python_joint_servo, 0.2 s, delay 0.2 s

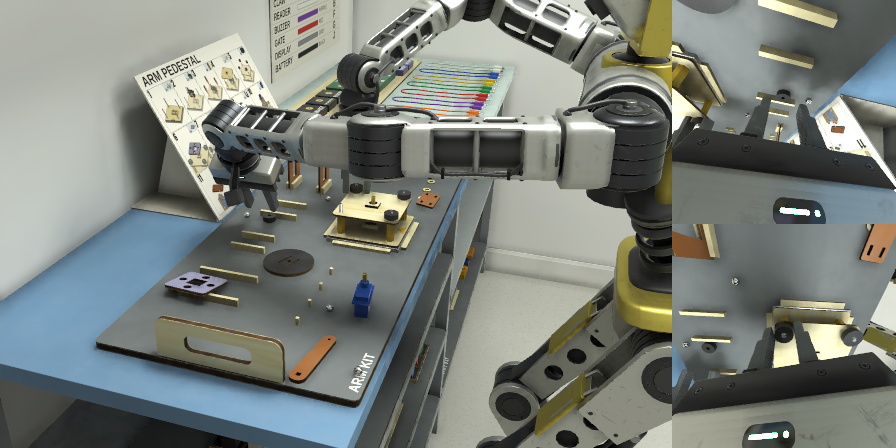R joints 113 8 -125 82 -60 65 132, 476 -27 77, 0 0 -100, -95 -31 0, 28. L joints 87 15 -97 37 -55 72 -73, 618 81 67, 2 -53 -85, 100 3 0, 37. Torso joints 361. Base. Camera 97 1110 588, 31 -84 -44, -94 -35 1
right.servo_j([1.973, 0.139, -2.186, 1.434, -1.054, 1.128, 2.303])
right.gripper.move(0.028)
left.servo_j([1.518, 0.264, -1.688, 0.652, -0.962, 1.252, -1.269])
left.gripper.move(0.037)
torso.move(0.361)
base.move(0.000, 0.000, 0.000)

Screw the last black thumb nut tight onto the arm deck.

right.servo_j([1.975, 0.141, -2.184, 1.436, -1.055, 1.128, 2.300])
right.gripper.move(0.036)
left.servo_j([1.493, 0.216, -1.687, 0.616, -0.969, 1.225, -1.267])
